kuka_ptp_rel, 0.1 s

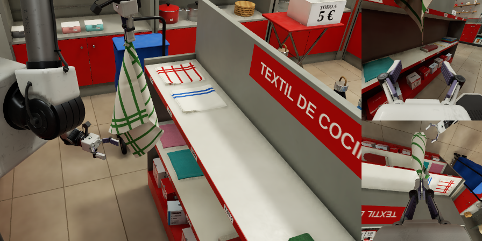R joints 168 -13 106 16 -54 26, 504 -175 1266, 14 0 -99, 50 87 7, 2. L joints 55 -7 34 94 -84 20, 499 -52 734, 0 -100 0, -100 0 0, 90. Torso joints 741. Camera -372 -755 1686, 74 33 -59, 43 -90 3

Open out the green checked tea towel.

R: GRIP(0.9)
